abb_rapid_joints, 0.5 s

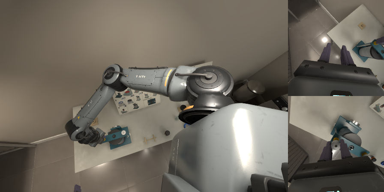R joints 69 15 -101 77 -68 -16 -10, 463 -68 261, 0 0 -100, -34 -94 0, 28. L joints 67 59 -105 118 -23 -40 -80, 470 197 344, 55 -21 -81, -36 -93 0, 34. Torso joints 738. Camera 174 -61 1050, 10 -43 -90, -97 -22 0
T_ROB_R: MoveAbsJ [68.6,15.5,-101.3,76.9,-68.5,-16.4,-9.7], vmax, fine, tool0;
T_ROB_R: g_MoveTo 28.3;
T_ROB_L: MoveAbsJ [66.9,58.6,-105.0,117.6,-23.1,-40.2,-79.7], vmax, fine, tool0;
T_ROB_L: g_MoveTo 34.2;
Set_torso [737.9];

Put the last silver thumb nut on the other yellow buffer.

T_ROB_R: MoveAbsJ [67.5,14.8,-101.9,74.9,-67.0,-16.6,-10.9], vmax, fine, tool0;
T_ROB_R: g_MoveTo 0.2;
